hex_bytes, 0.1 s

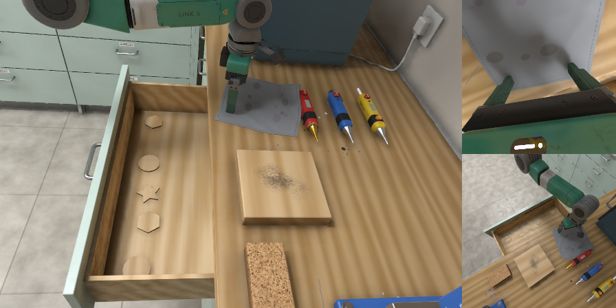R 72 501 665, 0 100 0, -18 0 -98, 110. Base. Camera 680, 9 73 67, 99 -12 0

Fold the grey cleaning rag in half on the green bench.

7BF861800800804728000800800800
